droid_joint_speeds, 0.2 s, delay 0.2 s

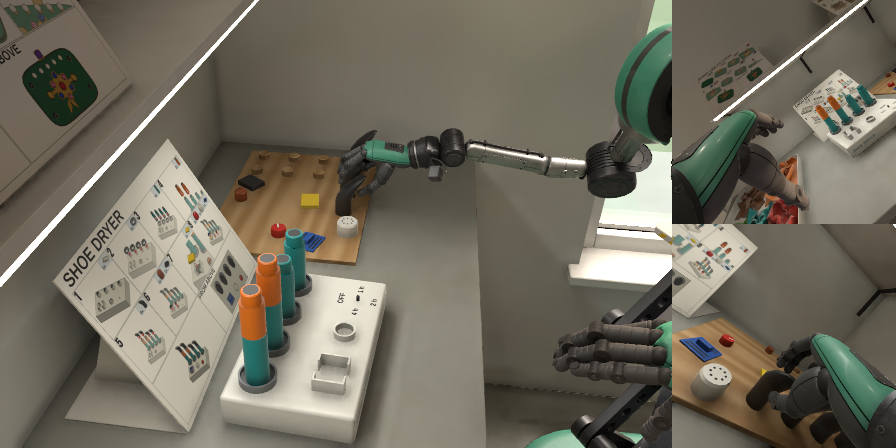R joints -14 24 36 108 14 -29 18, 448 -586 82, 51 -31 -80, 68 -42 60, 35, tips 15 21 124, 24 72 125, 7 71 125, -10 40 66, -21 39 60. L joints 32 43 5 105 91 -65 -33, 553 245 312, 41 -46 -79, -52 59 -62, 96, tips 15 12 123, 21 -106 124, 4 -106 125, -13 -107 122, -28 -104 102. Torso joints 249. Base. Camera 988 580 806, -33 -77 -54, -92 39 1

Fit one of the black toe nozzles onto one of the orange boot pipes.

[0.00, 0.00, 0.00, -0.01, 0.00, 0.00, 0.00, 0.96, 0.000, 0.007, -0.002, 0.001, 0.003, -0.001, 0.000, 0.001, -0.001, 0.000, 0.000, 0.000, 0.000, 0.000, 0.000, 0.01, 0.00, -0.01, -0.01, 0.00, 0.00, 0.00, 0.00, 0.000, 0.000, 0.000, 0.000, 0.000, 0.000, 0.000, 0.000, 0.000, 0.000, 0.000, 0.000, 0.000, 0.000, 0.000, 0.000, 0.000, 0.000, 0.00]
